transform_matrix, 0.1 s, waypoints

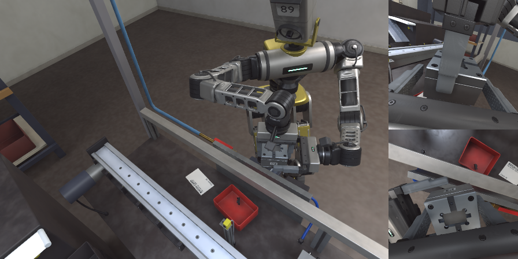R 475 -185 316, 0 0 -100, -25 -97 0, 80. L 465 -172 300, -25 -97 -8, -97 25 0, 110. Camera 962 -363 967, -70 -9 -71, 4 99 -16
right matrix: 0.968 -0.249 0.002 0.475 -0.249 -0.968 0.004 -0.185 0.001 -0.005 -1.000 0.316; gripper: 0.080
left matrix: -0.022 -0.968 -0.248 0.465 -0.076 0.249 -0.965 -0.172 0.997 -0.002 -0.079 0.300; gripper: 0.110

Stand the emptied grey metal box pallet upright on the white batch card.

right matrix: 0.967 -0.253 0.005 0.473 -0.253 -0.967 0.007 -0.194 0.003 -0.008 -1.000 0.318; gripper: 0.070
left matrix: -0.020 -0.968 -0.249 0.467 -0.084 0.249 -0.965 -0.162 0.996 0.002 -0.086 0.301
